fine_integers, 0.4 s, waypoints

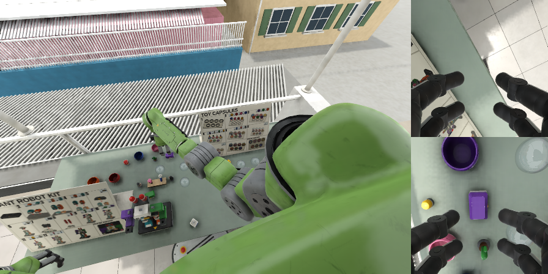R 586 -93 103, 0 0 -100, -93 37 0, 40, tips 18 -28 147, 18 28 146, -18 28 147, -18 -28 147. L 324 466 143, 0 1 -100, -62 78 1, 32, tips 18 24 147, 18 -24 147, -18 -24 146, -18 24 147. Base. Camera 94 -39 844, 48 -32 -82, -55 -84 0
58618,-9319,10349,17626,-25965,-46,4018,1822,-2823,14669,1842,2795,14626,-1842,2763,14655,-1842,-2750,14653,32389,46578,14335,-10348,29629,141,3244,1840,2418,14692,1842,-2426,14691,-1842,-2412,14640,-1842,2409,14672,0,0,0

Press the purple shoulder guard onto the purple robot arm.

58629,-9788,9974,17626,-25993,46,4030,1828,-2839,14599,1842,2846,14603,-1842,2794,14662,-1842,-2781,14660,32381,46597,14325,-10347,29626,145,3181,1840,2344,14610,1842,-2418,14696,-1842,-2422,14634,-1842,2337,14690,-7,-4,-2
